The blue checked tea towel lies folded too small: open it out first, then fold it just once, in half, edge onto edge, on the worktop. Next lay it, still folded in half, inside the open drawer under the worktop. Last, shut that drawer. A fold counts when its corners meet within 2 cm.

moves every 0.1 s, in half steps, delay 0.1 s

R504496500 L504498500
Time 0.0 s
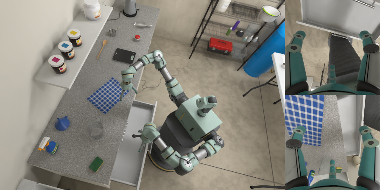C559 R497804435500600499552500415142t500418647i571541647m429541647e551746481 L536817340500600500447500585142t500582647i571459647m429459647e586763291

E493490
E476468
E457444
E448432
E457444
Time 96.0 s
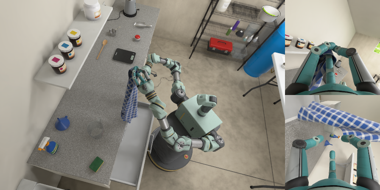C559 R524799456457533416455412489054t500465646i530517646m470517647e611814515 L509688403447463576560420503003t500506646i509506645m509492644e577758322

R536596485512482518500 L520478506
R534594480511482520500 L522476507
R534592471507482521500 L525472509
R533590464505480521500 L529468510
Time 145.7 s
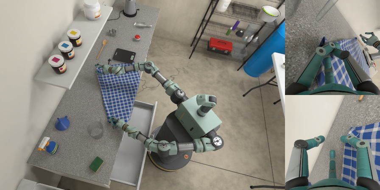C559 R430835512416541535538591485048t500468647i528516646m472516647e549798500 L469851396424531558486406532016t500490640i504516642m520493637e570810325

R563468374495470481500
R563472374495468479500
R563474374493468479500
R563480374493468479500
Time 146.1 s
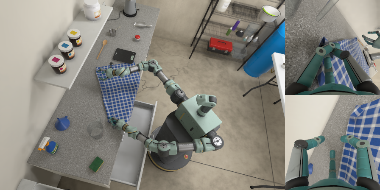C559 R438831494416551521549586489048t500468647i528516646m472516647e555800504 L468851396424531558486406532016t500490640i504516642m520493637e570810325

R563490374495470481500
R563502374497470480500
R563512376500468482500
R563518376500468482500
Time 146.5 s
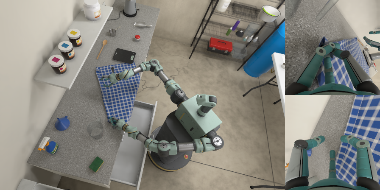C559 R448830473420560506560580497048t500468647i528516646m472516647e557800505 L469851396424531558486406532015t500491640i504516642m520493637e570810325

R564520378500468482500
R559518385500470484500
R553516395501474485500
R547514411501478487500
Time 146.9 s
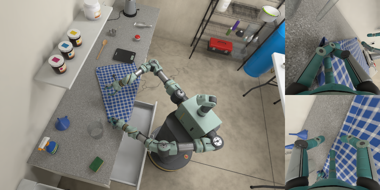C559 R458834452427568492567574509048t500468647i528516646m472516647e555798504 L468851396424531558486406532015t500491640i504516642m520493637e570810325

R540512427499482488500
R528506452500486492500
hold
R506498492
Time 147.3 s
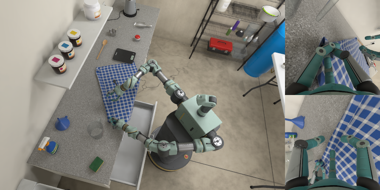C559 R464836441432572485570570516048t500468647i528516646m472516647e552797502 L468851396424531558486406532016t500490640i504516642m520493637e569810325

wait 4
R502498500
hold
hold
hold
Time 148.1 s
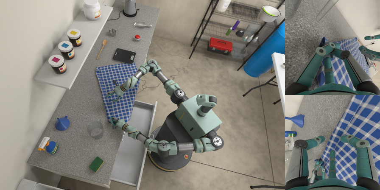C559 R464837440432572485570569516048t500468647i528516646m472516647e552797502 L468851396424531558486406532015t500491640i503516642m520493637e569810325

R501518487500496500500
R497542478500494500500
R495562468500490500500
R493566469498490500500
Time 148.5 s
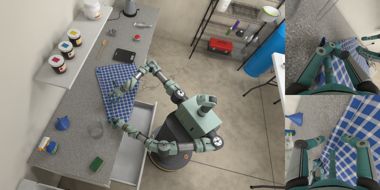C559 R464841438433572483570569518048t500468647i528516646m472516647e551797501 L469851396424531558486406532016t500490640i504517642m520493637e569810325

R490556476498492500500
R486540483
R478524487
R473514488
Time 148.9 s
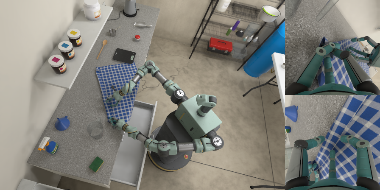C559 R461851434434572480569569520048t500468647i528516646m472516647e547798499 L468851396424531558486406532016t500490640i504516642m520493637e569810325

R466506487
R464502486
R462496486
R461496484
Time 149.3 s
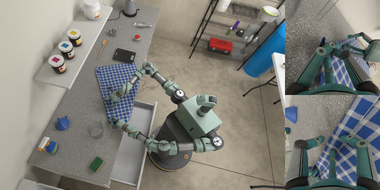C559 R455852432434572480569569520048t500468647i528516646m472516647e543798495 L468851396424531558486406532016t500491640i504516642m520493637e569810325

R459496485
R458496485
R458496485
R458496485
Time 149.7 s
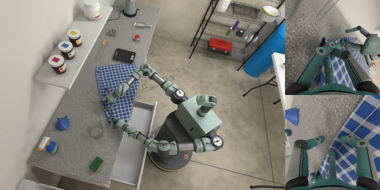C559 R448852430434572480569569520048t500468647i528516646m472516647e538797491 L468851396424531558486406532016t500491640i504517642m520493636e569810325

R457496483
R459496485
R471496488
hold
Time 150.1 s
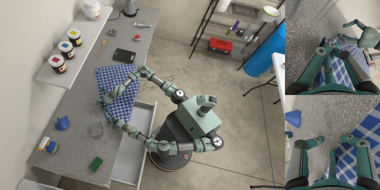C559 R440852427434572480569569520048t500468647i528516646m472516647e533797485 L468851396424531558486406532016t500490640i504517642m520493636e569810325

hold
hold
hold
hold
hold
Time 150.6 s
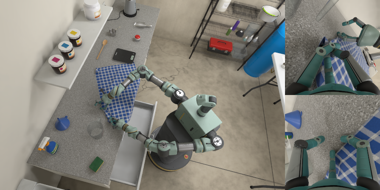C559 R439852427434572480569569520048t500468647i528516646m472516647e532797484 L468851396424531558486406532016t500491640i503517642m520493636e569810325

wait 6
R510488508
R517480519502502500500
R526482531
R529490536
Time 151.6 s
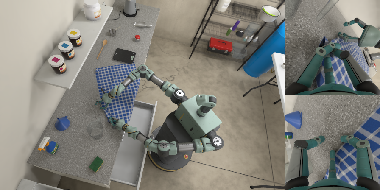C559 R440851429434572481569569520048t500468647i528516646m472516647e533797485 L468851396424531558486406532016t500490640i504517642m520493636e569810325

R526502533500502500500
R520510522
R511514510
R507514504
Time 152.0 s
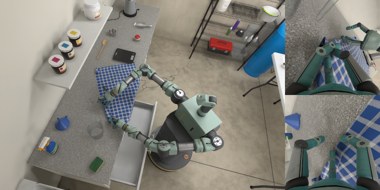C559 R444851434433572481570569520048t500468647i528516646m472516647e537797489 L469851396424531558486406532016t500490640i504517642m520493636e569810325

R504508501
hold
Ri500501501
R502500500
Rm500502500
hold
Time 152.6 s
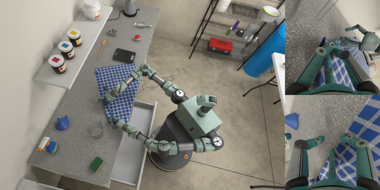C559 R444853434433572481570569519047t500468647i527515646m472515647e537798490 L469851396424531558486406532016t500490640i504517642m520493636e569810325

R504502499t500505500i496499500m505499500
R506504501
R508506500t500505500i496499500
R509506502t500505500i496499500m505499500
R508506500t500505500i496499500m504499500
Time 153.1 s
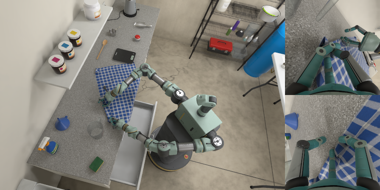C559 R444853434433572481570569519038t500473646i524512646m476513646e537798490 L468851396424531558486406532016t500490640i504517642m520493636e569810325

R508504500t500505500i496500501m504499500
R508504500t500505500i496500501m504500500
R506504501t500505500i496500501m504500501
R506506501t500505500i495500500m504500500
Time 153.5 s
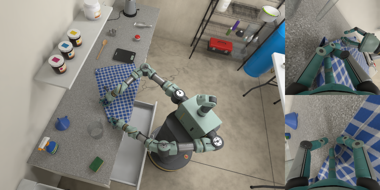C559 R445854435433572481569569519025t500480647i519508646m480509646e538798490 L469851396424531558486406532016t500490640i503517641m520493636e569810325

R506506501t500505500i495500500m504500500
R506506501t500505500i495500500m505500500
R506504501t500505500m504500501
R506504501t500505500i496501501m504500501
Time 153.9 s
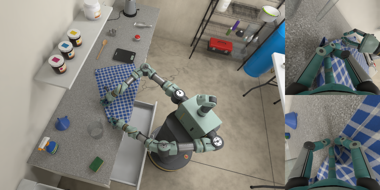C559 R446855435433572481569569519015t500486647i514505646m484507646e538798491 L469851396424531558486406532016t500491640i503517641m520493636e569810325

Rt500505500i496501501m504500501
Rt500505500i496501501m505500500
Rt500505500i496500501m506500500
Rt500505500i495500501m506500500
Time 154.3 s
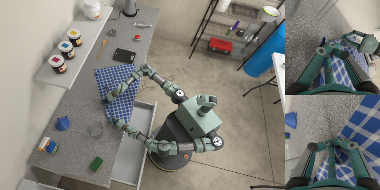C559 R446855435433572481569569519005t500492647i510503646m488504646e538798491 L469851396424531558486406532017t500490640i504517642m520493636e569810325

Rt500506499i495500500m505500500
Rt500507499i494499500m506499500
Ri493499499m506498499
Ri492498499m507498499
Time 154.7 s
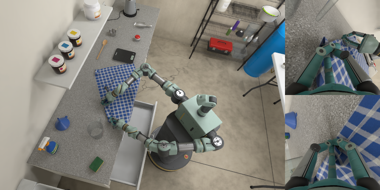C559 R446855435433572481569569519000t500494648i509502648m491503647e538798491 L469851396424531558486406532017t500490640i503517641m520493636e569810325

Ri492498498m508497498
Ri493499498m507498498
Rt500514493i485494491m513494492
Rt500524486i473487481m525487482
Rt500533477i464482467m535482468
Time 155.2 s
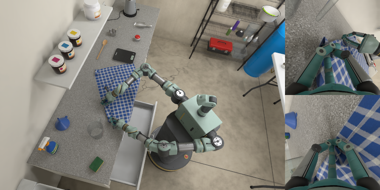C559 R446855435433572481569569519000t500494650i507502649m493502648e538798491 L469851396424531558486406532016t500491640i503517641m520493636e570810325

R501500498t500534475i463481464m535481466 Lm509524482
R498492499t500534475
R491482498
R485472497
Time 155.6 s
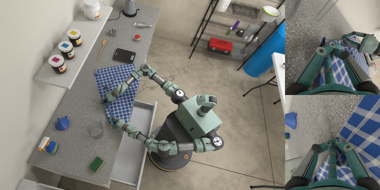C559 R446855435434572481570569520000t500495649i506502648m496503647e538798491 L469851396424531558486406532017t500490640i504517641m521493636e570810325

R485468497
R491474498
hold
hold
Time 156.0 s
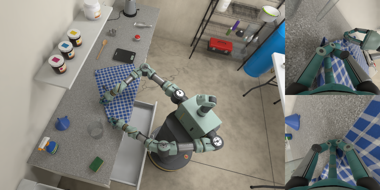C559 R443851435434572481570569520000t500495649i506502648m496503647e537797490 L468851396424531558486406532017t500490640i503517641m521493636e569810325

hold
Rt500501498i498500499m501499500
Rt500500498i499501499m500500499
hold
Rt500504497i494499496m505498497
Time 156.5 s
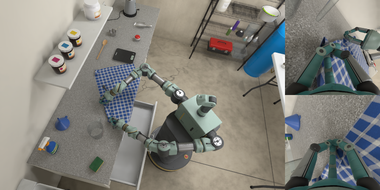C559 R443851435434572481570569520000t500493648i508504648m493504648e537797490 L468851396424531558486406532016t500491640i503517641m521493636e569810325

Rt500505497i493498496m506497497
R504496499t500503498i495499497m504498498
R506496501500498502500t500492499i505504499m494504499
R509494502t500484499i517511500m482510500
R513492503500496502500t500475500i521513500m479513500
R519488504500494500500t500481500m483510500
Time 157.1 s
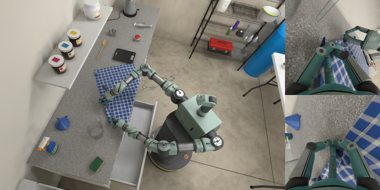C559 R443851435433572481569569520012t500486647i512507647m488508647e538797490 L468851396424531558486406532017t500490640i504517641m521493636e569810325

R526486504500492500500m491505500
R530484507500490500500
R531484509500490500500i501500500m499500500
R529484508500490500500t500501500
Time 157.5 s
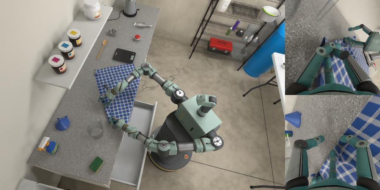C559 R446849436434572479568569523049t500467647i528517647m472517647e540797493 L468851396424531558486406532017t500490640i503517641m521493636e569810325

R526486506500492500500i499499500m500499500
R522488505
R515490505500496500500
R511496502
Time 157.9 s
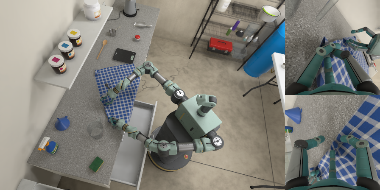C559 R450847437435572475567569526048t500468647i528516647m472516647e544797496 L468851396424531558486406532016t500490640i503517641m521493636e569810325

R506504499
R506514499
R504518499
R504520499
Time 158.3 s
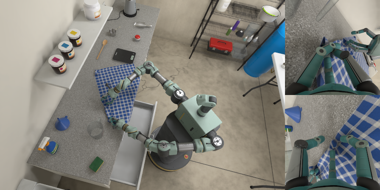C559 R451848437435572475567569527048t500468647i527516647m472516647e545797496 L468851396424531558486406532017t500490640i504517641m521493636e569810325

R502516500
R502516500
R504514499
R504512499
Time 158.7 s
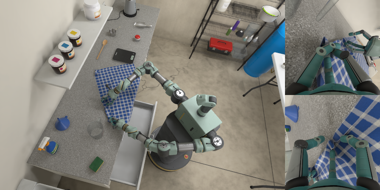C559 R451852437435572475567569527048t500468647i527516647m472516647e544798496 L468851396424531558486406532017t500490640i503517641m521493636e569810325

hold
hold
Ri500501500m500502500
Ri500502500
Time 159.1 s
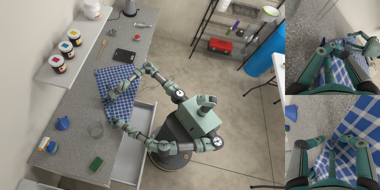C559 R452853437435572475567569527047t500468647i528515647m472514646e544798496 L469851396424531558486406532017t500490640i503517641m521493636e569810325

hold
Rt500503500i496500500m503501501
R506502501t500505500i495499500m504499500
R508504500t500505500m504499500
R509506502t500505500i496498500m505499500
R509504502t500505500i496499500m504499500
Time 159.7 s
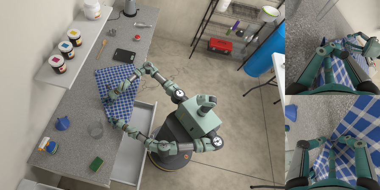C559 R452854437435572475567570527037t500473647i523512646m476512646e544798496 L468851396424531558486406532017t500490640i503517641m521493636e569810325

R509504502t500505500i496499500m504500500
R506504501t500505500i496499500m504500501
R506504501t500505500i496500501
R506504501t500505500i496500501m504500501
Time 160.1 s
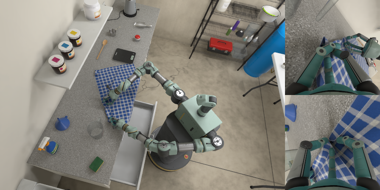C559 R452854438435572474567570527026t500479647i519509646m481509646e545798497 L469851396424531558486406532017t500490640i503517641m521493636e569810325

R507506503t500505500i496499500m504500500
R507506503t500505500i495499500m505500500
R507506503t500505500i495499500m504500500
Rt500505500i495500501m504500501
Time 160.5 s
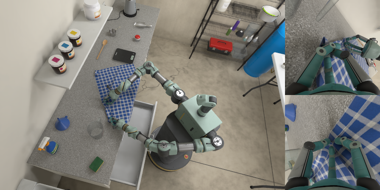C559 R453855438435572474567570527015t500486647i515506646m485506646e545798497 L469851396424531558486406532017t500490640i503517641m521493636e569810325

R506504501t500505500i495500501m504500501
Rt500506500i495500500m504500501
Rt500506499i494499499m505500500
Rt500507499i493499499m506499500
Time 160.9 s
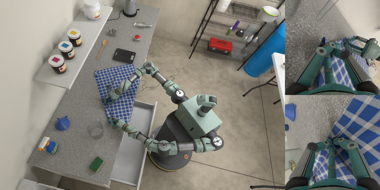C559 R453855438435572474567570527007t500490648i511504647m488504647e545798497 L469851396424531558486406532017t500490640i503517641m521493636e569810325

Rt500502499m506499500
R502502501i495500499m506499500
R499498502t500513493i485494491m514494492
R494492501t500524486i472487480m526488480
R490482502t500531478i464482467m535483467
R488476503t500530479i465482469m534482469
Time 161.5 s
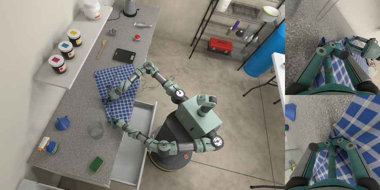C559 R453854438435572474567570527001t500493647i509503647m491503647e545798497 L469851396424531558486406532017t500490640i503517641m521493636e570810325

R491480504
R496484501500500500500
hold
hold
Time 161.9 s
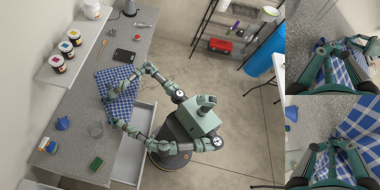C559 R451852438436572474567569527000t500494647i508503646m492503647e545798496 L468851396424531558486406532017t500490640i503517641m521493636e570810325

hold
hold
hold
hold
hold
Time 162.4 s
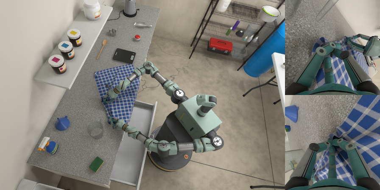C559 R451852438436572474567569527000t500494647i508503646m492503647e545798496 L468851396424531558486406532017t500490640i503518641m521493636e569810325

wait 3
L506494499t500489490i468501476m508522484
L506490499t500502498i481494488m496514496
L506486499t500524505i504481501m471499508
L505484497t500540508i522473505m456491511
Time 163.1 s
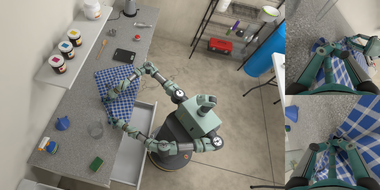C559 R451852438436572474567569527000t500494647i508503646m492503647e545798496 L468851396424531558486406532017t500491639i504518641m521494635e569809325

L507484496t500539508i520468506m450490512
L509484496t500531503i519472503m455489506
L513484495t500511500i510487501m483495501
L518482490t500501499i504496500m498499500
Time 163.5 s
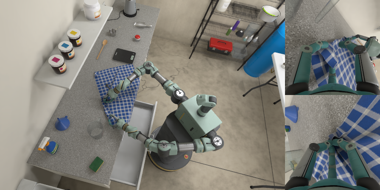C559 R451852439436572474567569527000t500494647i508503646m492503647e545798496 L469849396424531558486406532042t500531647i524488646m474485646e569807324

L530476481t500496499
R498496500 L543470471t500498499i499501500m504501500
R479500507499508504500 L554466467499500496500t500500501
R456504512498516509500 L562466467498498492500
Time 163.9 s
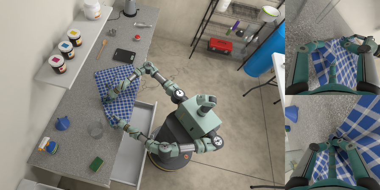C559 R451852438436572474567569527000t500494647i508503646m492503647e545798496 L472846393424531557486406532049t500532646i528484646m471484646e570801319

R439506519496524511500 L570466467496496484500
R431508520496526511500 L577470470494496475500
R429506523497526513500 L580472473493494469500
R427506523499526513500e455498457 L579474477492494465500
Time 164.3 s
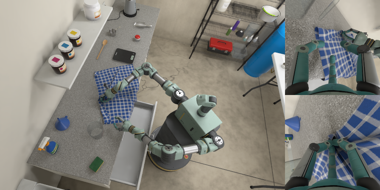C559 R442853441430569480566573518000t500494647i508503646m492503647e540799493 L483841387426537556479408533048t500532647i528484646m472484646e572785312

R428506525499526515500e456498453 L574478481490492467500
R428504525499526515500 L566480482491494469500
R430504527499524515500 L558484484494494473500
R434504526499522515500 L550484486494494477500
